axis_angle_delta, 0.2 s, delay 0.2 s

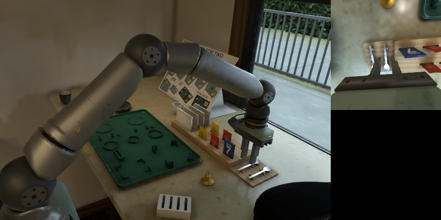R 663 -66 51, 0 0 -100, -3 100 0, 26. Base. Camera 36 -559 566, 48 77 -43, 86 -52 3

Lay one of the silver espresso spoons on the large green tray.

position: 0.0 -0.1 -0.5; rotation: -0.19 -0.97 0.15 0.1
